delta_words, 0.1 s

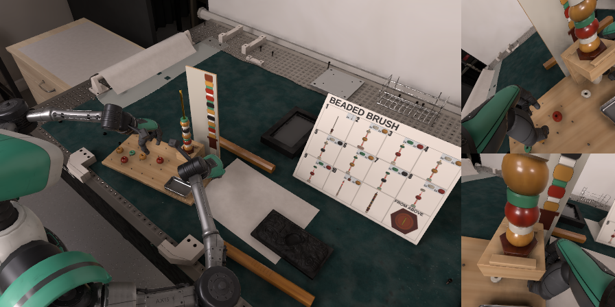R -96 873 753, -26 93 27, 72 0 70, 22, tips 15 21 124, 15 72 125, 6 44 75, -10 40 66, -22 39 60. L -271 820 827, 0 100 0, -56 0 -83, 23, tips 15 -21 124, 15 -73 125, 6 -44 75, -10 -41 66, -22 -39 60. Base. Camera 1706, 0 72 70, 100 1 0

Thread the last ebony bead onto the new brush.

R down 1 near 1 close 5t500505500i500495500m500500500r500500500l500500500 L open 1t500500500i500500500m500501500l500501499 B500500500
